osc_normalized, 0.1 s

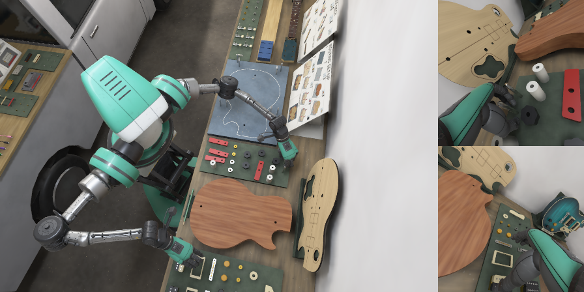R 455 -322 147, 0 0 -100, 100 0 0, 96, tips 15 -12 123, 21 106 124, 4 106 125, -13 107 122, -28 104 102. L 631 251 26, 6 -4 -100, -83 55 -8, 24, tips 15 -27 124, 24 -66 125, 7 -67 125, -10 -40 66, -22 -39 60. Base. Camera 689 -305 1303, -27 34 -90, 87 49 -8

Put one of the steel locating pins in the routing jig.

[0.000, 0.000, 0.000, 0.000, 0.000, 0.000, -1.00, 0.000, 0.000, 0.000, 0.000, 0.000, 0.000, 0.000, 0.000, 0.000, 0.000, 0.000, 0.000, 0.000, 0.000, 0.000, 0.003, -0.003, 0.001, 0.000, 0.000, 0.000, 0.52, 0.001, -0.016, -0.002, 0.000, 0.010, 0.000, 0.000, 0.013, 0.000, 0.000, 0.000, 0.000, 0.000, 0.000, 0.000, 0.000, 0.000, 0.000]
